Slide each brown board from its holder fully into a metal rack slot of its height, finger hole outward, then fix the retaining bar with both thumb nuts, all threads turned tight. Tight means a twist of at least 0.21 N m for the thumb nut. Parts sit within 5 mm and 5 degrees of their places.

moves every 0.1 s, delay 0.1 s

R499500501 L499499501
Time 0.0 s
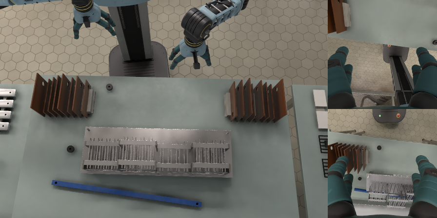C572 R439718393500600500600500510112t519434631i519566631m481566631r481434631e365684404 L523730368500600501401500490112t519566631i519434631m481434631r481566631e565708423

B497504498
B488512493
R501499503 B477524486
B469533481
B465538478
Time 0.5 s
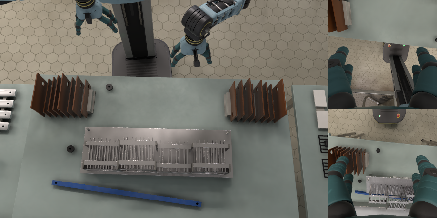C572 R443719402501600501600499506112t519434631i519566631m481566631r481434631e371683417 L526730374500600501400500494112t519566631i519434631m481434631r481566631e571708429

B465538478
B470533481
L497502496 B478523486
B489512493
hold
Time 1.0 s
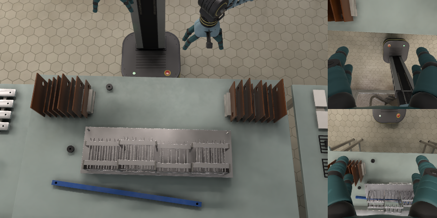C572 R454718419500600500600500500112t519434631i519566631m481566631r481434631e381684437 L535730386499600500400499500112t519566631i519434631m481434631r481566631e581708436

hold
hold
hold
hold
hold
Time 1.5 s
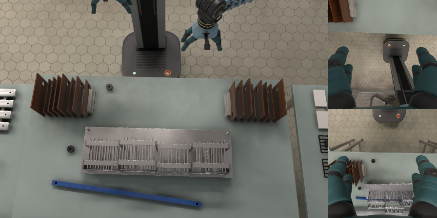C572 R453718419500600500600500500112t519434631i519566631m481566631r481434631e381683436 L534730386500600501400500500112t519566631i519434631m481434631r481566631e581708436

hold
hold
hold
R502500503501499498500
R507501506503497495500
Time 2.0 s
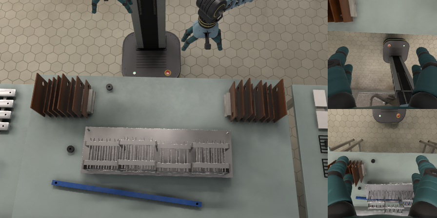C572 R453718418501600500600499500112t519434631i519566631m481566631r481434631e381684436 L534730385500600501400500500112t519566631i519434631m481434631r481566631e581708436

R512503509506494490500
R519504512509491484500
R524503516512488477500e491526491
R530499519515487470500e489533490
R533492522517486463500e486540491
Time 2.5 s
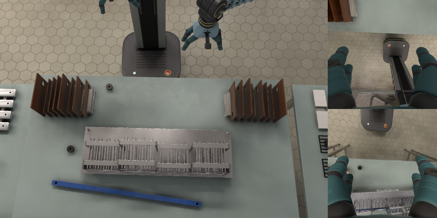C572 R462719424523596515596476511112t519434631i519566631m481566631r481434631e379691434 L534730385500600501400500500112t519566631i519434631m481434631r481566631e581708436

R535483522518487457500e485545493
R533473520519489451500e482551497
R529462513519493446500e481555501
R520451502518499442500e479560507
R509443487517507440500
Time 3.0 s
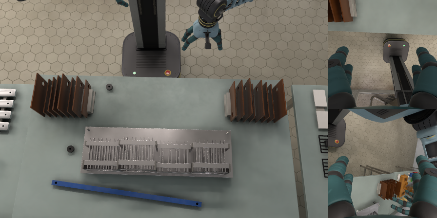C572 R476707431572556542558419509112t519434631i519566631m481566631r481434631e372710433 L534730385500600501400500500112t519566631i519434631m481434631r481566631e581708436

R495439471517515439500
R480441454516523441500
R465449437516532446500
R450463423517540452500
R437481414518546460500
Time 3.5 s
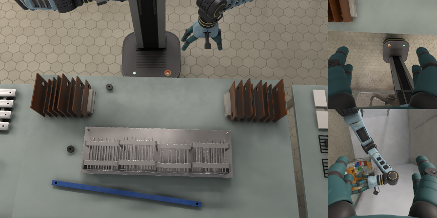C572 R468683412596479517482403483112t519434631i519566631m481566631r481434631e362731444 L534730385500600501400500500112t519566631i519434631m481434631r481566631e581707436

R426502411520551469500
R419522412522553478500
R415539418528553486500
R413554427536550489500
R413565440545546487500e488503542
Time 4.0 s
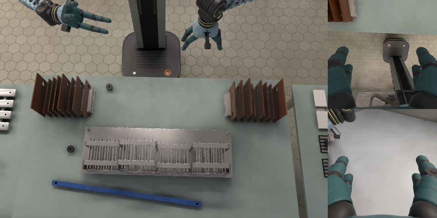C572 R436690375571459442441421483112t519434631i519566631m481566631r481434631e355741464 L534730386500600501400500500112t519566631i519434631m481434631r481566631e581708436

R417573457552540482500e491501536
R425577474556536477500e493500530
R435578492555532474500e496500524
R445575507552530473500e497499520
R454569519547528474500e498499517
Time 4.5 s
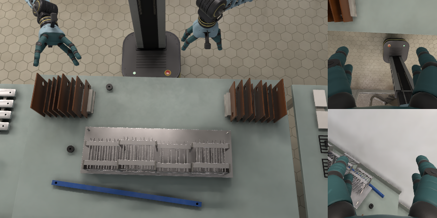C572 R405721362526505403411461474112t519434631i519566631m481566631r481434631e352741477 L534730386500600501400500500112t519566631i519434631m481434631r481566631e581708436

R462562526541527477500e498498514
R469554531536525481500e498496510
R476545531530522485500e497494508
R482535529525518488500e497493506
R487526524519514492500e497493504
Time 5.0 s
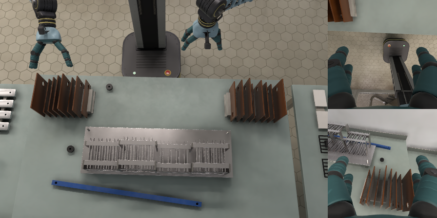C572 R392743373502547412400495495112t519434631i519566631m481566631r481434631e351741482 L534730386500600501400500500112t519566631i519434631m481434631r481566631e581708436

R491517518513510495500e497494503
R495509511
hold
hold
R500500502
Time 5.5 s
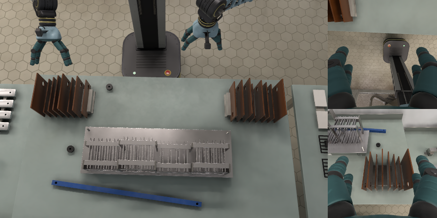C572 R389748377497557418400500503112t519434631i519566631m481566631r481434631e351740483 L534730385500600501400500500112t519566631i519434631m481434631r481566631e581708436

hold
hold
hold
hold
R501499502
R501499503
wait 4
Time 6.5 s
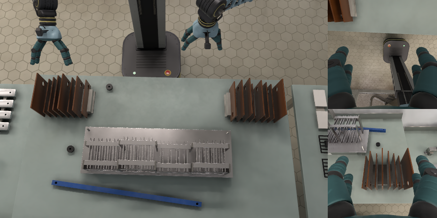C572 R390748377497557418400500503112t519434631i519566631m481566631r481434631e351740483 L534730386500600501400500500112t519566631i519434631m481434631r481566631e581708436

R500499501e504510497
Re512528494
Re521544490
Re528552487
Re535554483
Re541553481
